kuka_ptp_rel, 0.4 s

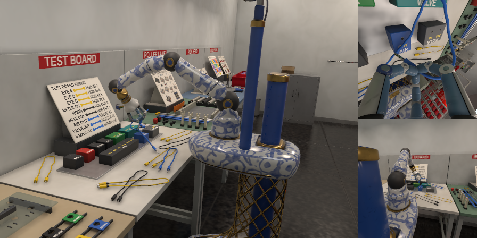R joints -11 52 -2 71 -28 86 139, 544 -45 151, -34 -55 -76, -39 -65 65, 1, tips 0 -8 131, 8 2 136, -9 1 135. Torso joints 587. Base. Camera -202 1513 597, 31 -92 -25, -94 -33 5

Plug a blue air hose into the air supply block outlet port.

PTP_REL {A1 0.75, A2 7.35, A3 -1.64, A4 -9.07, A5 -1.13, A6 3.45, A7 -1.73}
GRIP(7.7)
